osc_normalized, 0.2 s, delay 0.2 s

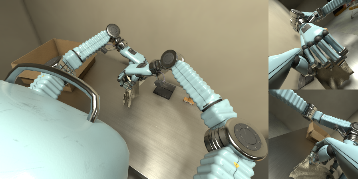R 532 139 1054, 0 0 -100, -9 100 0, 1, tips 16 81 126, 24 98 127, 7 99 127, -11 94 122, -28 96 107. L 622 140 1054, 0 0 -100, -9 100 0, 2, tips 17 -80 125, 24 -97 126, 7 -100 127, -11 -95 123, -28 -98 107. Camera 135 -91 1462, 66 33 -68, 51 -85 9

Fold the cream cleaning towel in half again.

[0.000, 0.000, 0.000, 0.000, 0.000, 0.000, 1.00, 0.000, 0.000, 0.000, 0.000, 0.000, 0.000, 0.000, 0.000, 0.000, 0.000, 0.000, 0.000, 0.000, 0.000, 0.000, 0.000, 0.000, 0.000, 0.000, 0.000, 0.000, 1.00, 0.000, 0.000, 0.000, 0.000, 0.000, 0.000, 0.000, 0.000, 0.000, 0.000, 0.000, 0.000, 0.000, 0.000, 0.000]
